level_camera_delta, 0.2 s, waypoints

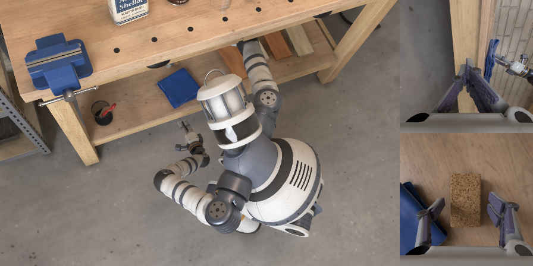R -17 1629 1033, -42 91 2, 4 0 100, 88. L 57 1691 713, -35 35 87, -13 -94 32, 0. Camera 1664, 7 93 37, 100 -8 0

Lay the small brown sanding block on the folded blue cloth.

R499504500500502500460 L500499499500500500500
